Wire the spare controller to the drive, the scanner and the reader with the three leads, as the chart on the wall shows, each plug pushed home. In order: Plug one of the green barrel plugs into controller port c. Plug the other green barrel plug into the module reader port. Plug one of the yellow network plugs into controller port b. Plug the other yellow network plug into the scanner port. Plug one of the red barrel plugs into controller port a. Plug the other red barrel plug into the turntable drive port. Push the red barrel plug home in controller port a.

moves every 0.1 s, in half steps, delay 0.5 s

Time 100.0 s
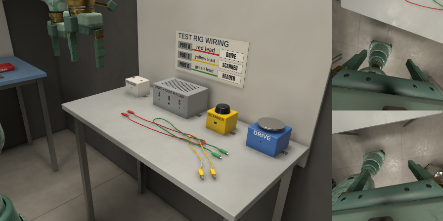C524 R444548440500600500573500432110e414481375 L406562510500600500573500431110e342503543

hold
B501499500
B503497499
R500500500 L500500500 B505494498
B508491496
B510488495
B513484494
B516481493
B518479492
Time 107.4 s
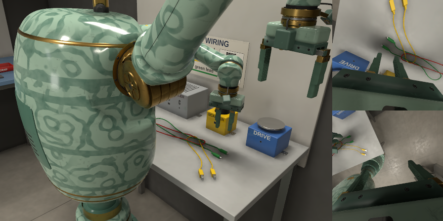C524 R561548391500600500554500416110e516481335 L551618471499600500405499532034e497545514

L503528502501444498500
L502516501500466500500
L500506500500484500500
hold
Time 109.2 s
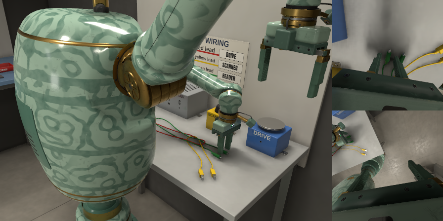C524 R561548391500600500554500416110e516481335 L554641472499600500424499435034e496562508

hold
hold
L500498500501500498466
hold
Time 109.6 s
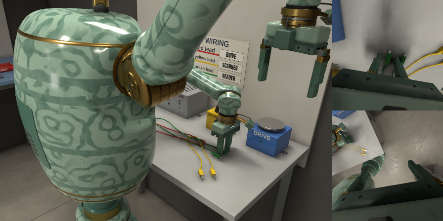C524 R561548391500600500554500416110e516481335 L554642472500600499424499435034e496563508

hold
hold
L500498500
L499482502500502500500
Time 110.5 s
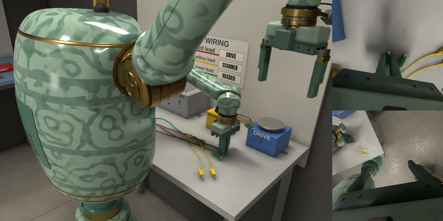C524 R561548391500600500554500416110e516481335 L553642472500600499424500436012e495563508

L465482545500600500500
L465482545500600500500
L468484544501600503500
L468484544501600503500
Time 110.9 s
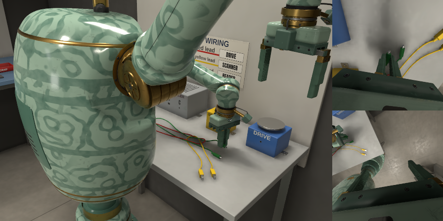C524 R561548391500600500554500416110e516481335 L551634476500600500408500461012e494555516

L465486545500602500500
L462486545500602500500
L462488545500600500500
L462490545500600500500
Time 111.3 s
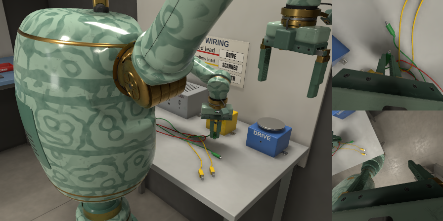C524 R561548391500600500554500416110e516481335 L545631484500600500403500523012e491550524

L462492545499602502500
L461492544501602503500
L461492544502600501500
L459494543500600500500
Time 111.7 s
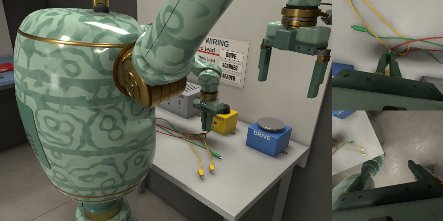C524 R561548391500600500554500416110e516481335 L538628494500600500442500582012e485544533

L461496544500600500500
L461498547500602500500
L462500550499600502500
L461502551499600502500
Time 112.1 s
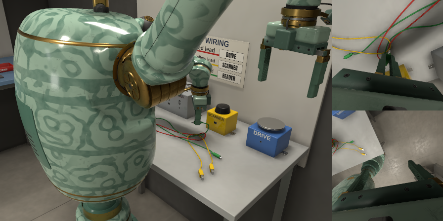C524 R561548391500600500554500416110e516481335 L530626504500600500520500598012e477537542

L463506552500600500500
L465510556502600501500e456504525
L465516561502602501500e446522529
L468520564500600500500e448526526
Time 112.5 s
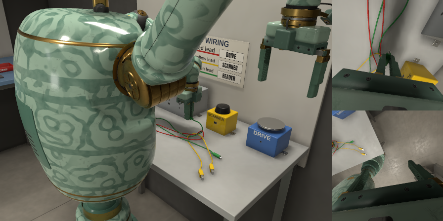C524 R561548391500600500554500416110e516481335 L523626513501600500574499567012e471533547

L471520562500592500500e453522521
L477518556502582501500e467520513
L492514553502560501500e476520509
L509510549502538501500
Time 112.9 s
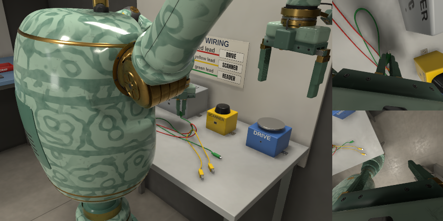C524 R561548391500600500554500416110e516481335 L516627524500600500600500501012e462532552

L512508535500518500500
L511500518
L504498505
hold
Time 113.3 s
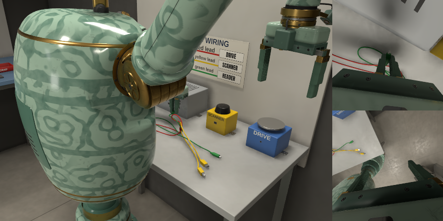C524 R561548391500600500554500416110e516481335 L510631536500600500580500439012e452537557

hold
hold
hold
L500498504
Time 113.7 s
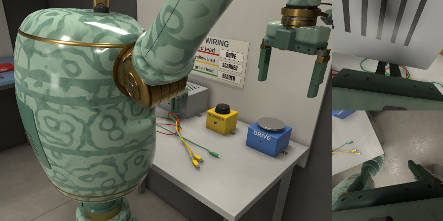C524 R561548391500600500554500416110e516481335 L512633544500600500568500427012e452539557

L499498509
L500500512
L501500510
L504500509
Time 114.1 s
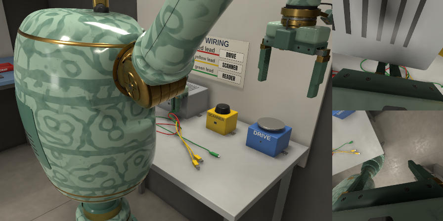C524 R561548391500600500554500416110e516481335 L512633544500600500568500427012e452539557

L505498507
L506498506
L506498506
L506500506
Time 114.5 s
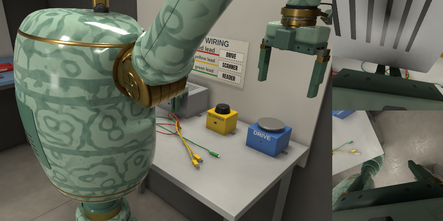C524 R561548391500600500554500416110e516481335 L512633546500600500568500427012e452539557

L506500506501502498500
hold
hold
hold
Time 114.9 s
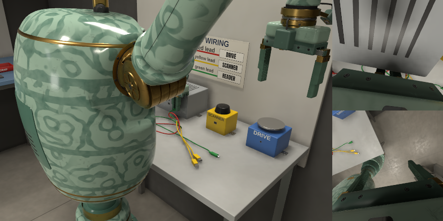C524 R561548391500600500554500416110e516481335 L513633547500600500568500427012e452539557

L508500507
L512500511
L514500512
L514500512
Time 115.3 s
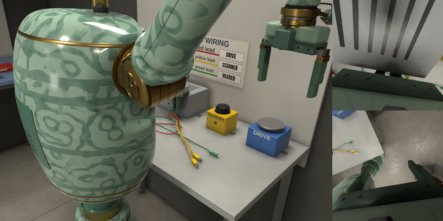C524 R561548391500600500554500416110e516481335 L514633547500600500568500426012e453539557

L510500510
hold
L506500506
L502500501
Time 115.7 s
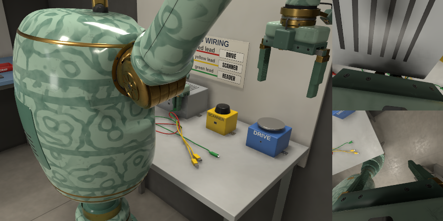C524 R560548391500600500554500416110e516481335 L514632548500600499568500426012e453539556

L500500500
L499500497
hold
L499500497
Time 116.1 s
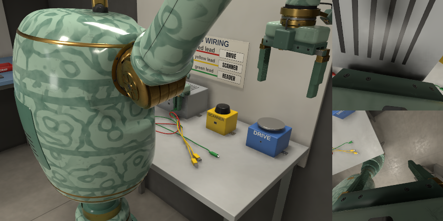C524 R560548391500600500554500416110e516481335 L515633548499600499568500426012e454540556

hold
hold
L499500497500500500522
hold
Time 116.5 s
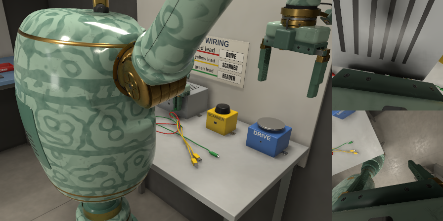C524 R561548391500600500554500416110e516481335 L515633548500600500568500426012e453539556

L498500499
hold
L497490498
L494474494
L495464485500486500500
L501464470499460502500
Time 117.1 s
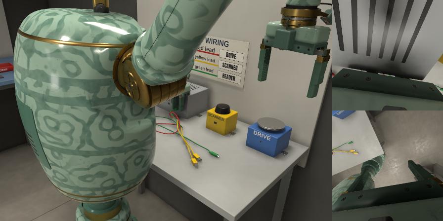C524 R561548391500600500554500416110e516481335 L515633548501600501568500426034e453539556

L507474456499434502500
L510488446500414500500
L514498443500404500500
L515500442500400500500
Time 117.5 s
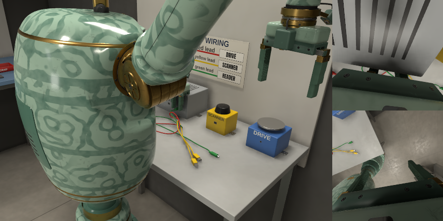C524 R561548391500600500554500416110e516481335 L514630548501600500568500426034e452538557

L515500442498400499500
L517500443498400499500
L520500442500400500500
L520502442500400500500
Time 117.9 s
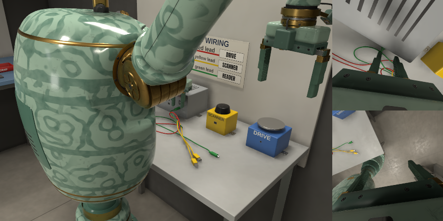C524 R561548391500600500554500416110e516481335 L515625540500600500592500460034e453536556

L522500441500400500500
L524500442500400500500
L526500443501402498500
L527500444501400498500
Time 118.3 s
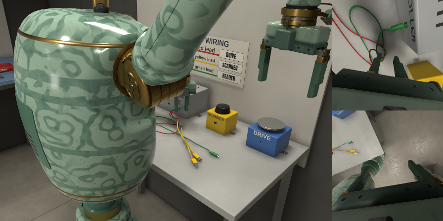C524 R561548391500600500554500416110e516481335 L518625528500600500595500531034e458539554

L528500443500400500500
L527500444500400500500
L529500445500400500500
L527502444500400500500
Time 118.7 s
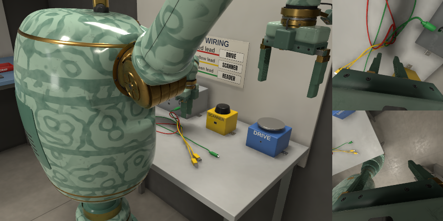C524 R561548391500600500554500416110e516481335 L523625516499600500551500586034e465544550

L528504443500400500500
L529506441501402498500
L530508439501402498500
L529510438500400500500
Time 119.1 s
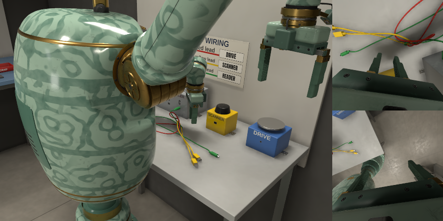C524 R561548391500600500554500416110e516481335 L528626504499600500482500598034e472550545

L530514436500400500500
L529518434501400498500
L526518434501406498500
L524518438500414500500
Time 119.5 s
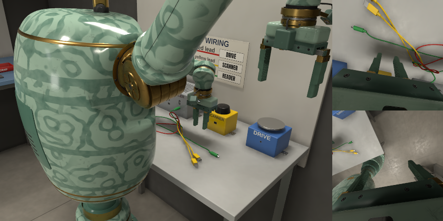C524 R561548391500600500554500416110e516481335 L534626492499600500422499563034e480557537

L521518447500426500500e520516449
L518514457501440498500e517508459
L512508472499458497500e511506474
L505504484498476499500
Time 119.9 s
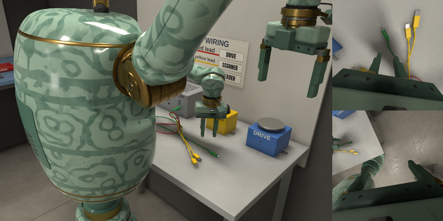C524 R561548391500600500554500416110e516481335 L540629479499600500400499496034e486564525

hold
hold
L500500500501500498500
hold
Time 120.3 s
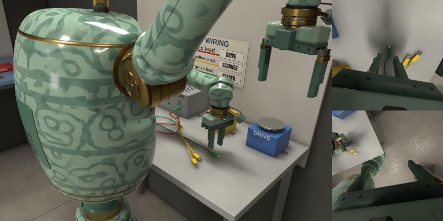C524 R561548391500600500554500416110e516481335 L545633466499600500419500441034e491569513

L498500499500500500500
hold
hold
L494510506500498500500
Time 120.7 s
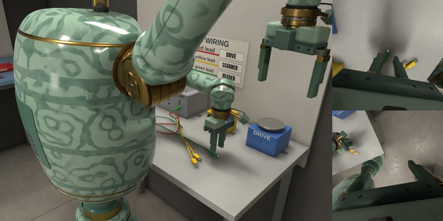C524 R561548391500600500554500416110e516481335 L545634465500600499423499436034e491569512

L490522510500494500500
L490534510
L494538506
L498528503
L498514499
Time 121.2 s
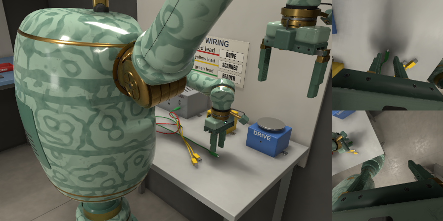C524 R561548391500600500554500416110e516481335 L545634465500600499423500436034e491570513

L500506500
hold
hold
hold
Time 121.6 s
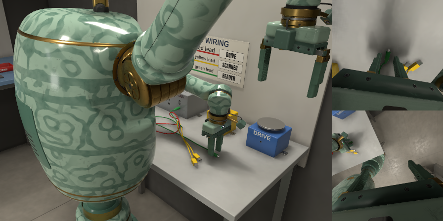C524 R561548391500600500554500416110e516481335 L544640467500600500425500434034e489573513

hold
L498498499500498500466
hold
hold
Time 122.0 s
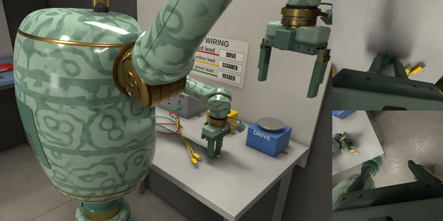C524 R561548391500600500554500416110e516481335 L544642467500600499425500434034e489574512

hold
L499496502
L499482502
L493466508500498500500
L478452531500490500500
L457448558500478500500
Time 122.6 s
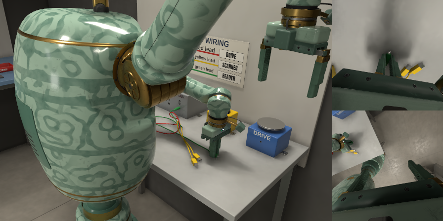C524 R561548391500600500554500416110e516481335 L544642467500600499426500433012e489574512

L440450581500470500500
L430454594499466502500
L426454600501464503500
L426456600501462503500
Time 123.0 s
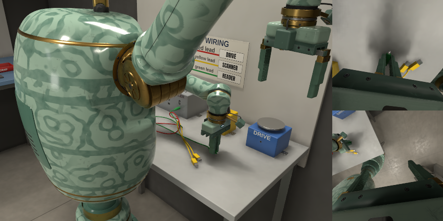C524 R561548391500600500554500416110e516481335 L543638468500600500426500432012e489573514

L424464599501462503500
L422472603499462502500
L421478605499462502500
L420484606501462503500
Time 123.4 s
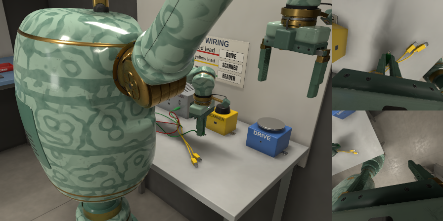C524 R561548391500600500554500416110e516481335 L531627485501600499443500418012e479569532

L420490606501464503500
L421494605501464503500
L421498605500464500500
L422504603500464500500
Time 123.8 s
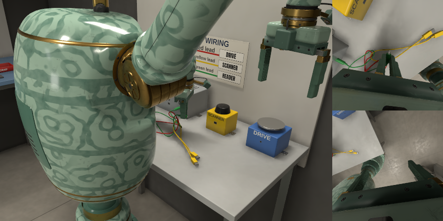C524 R561548391500600500554500416110e516481335 L514620509501600499470499405012e454564551

L422508603502466501500
L424512604502466501500
L424512604502466501500
L426512605500466500500
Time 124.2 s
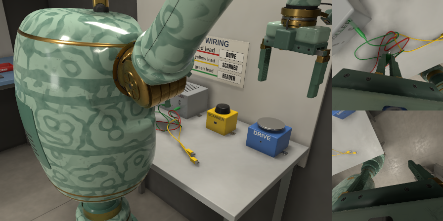C524 R561548391500600500554500416110e516481335 L498618531501600499495499400012e431561558

L423514606500468500500
L421516605500468500500
L422518603502468501500
L423520606502468501500
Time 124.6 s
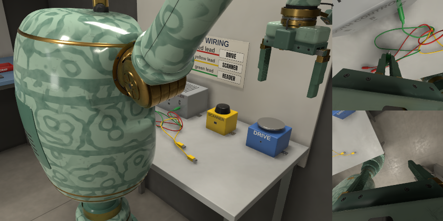C524 R561548391500600500554500416110e516481335 L483620553501600500520500402012e411556558

L423526606502470501500
L424530604502470501500
L429530600502472501500
L439526594503476499500
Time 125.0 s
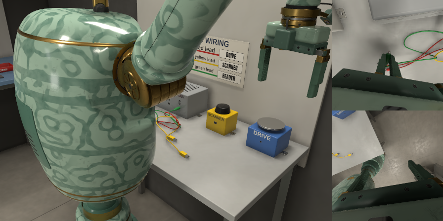C524 R561548391500600500554500416110e516481335 L467624575501600499542499409012e400551556

L466518582503482499500e532516509
L493514565502490501500
L508506542502496501500
L510502519
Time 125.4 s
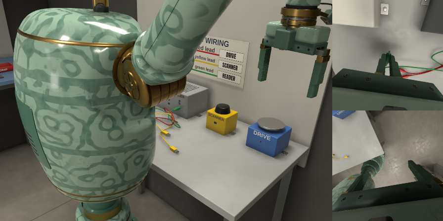C524 R561548391500600500554500416110e516481335 L454629594500600499559499419012e397550556

hold
hold
L503500499
hold
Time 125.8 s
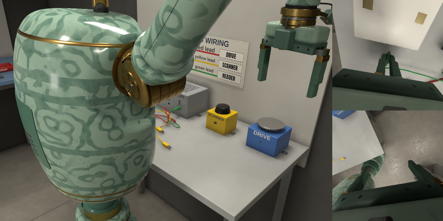C524 R561548391500600500554500416110e516481335 L448633611501600499568499427012e405554557

hold
hold
hold
hold
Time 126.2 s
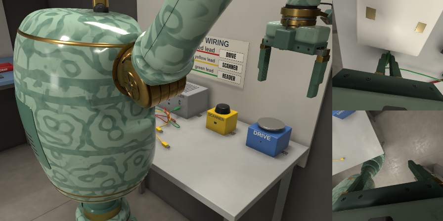C524 R561548391500600500554500416110e516481335 L449633611501600500568500426012e406555558

L499498506
L498498511
L502498513
L505498512
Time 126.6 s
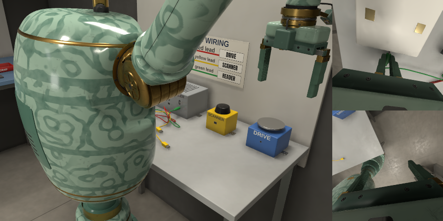C524 R561548391500600500554500416110e516481335 L449633611501600500568500426012e406555558

L506498510
L505500507
L506500506
L506500506
